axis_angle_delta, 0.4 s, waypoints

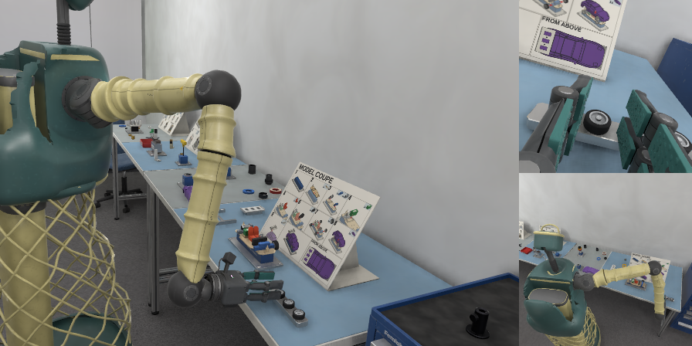R 241 -952 902, 95 -28 -16, -28 -96 1, 38. Base. Camera -467 -1650 1472, 65 71 -26, 74 -67 6

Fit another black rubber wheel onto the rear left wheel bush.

position: 0.2 0.2 -0.2; rotation: 0.33 -0.60 0.73 0.1
base: 0.0 0.0 0.0
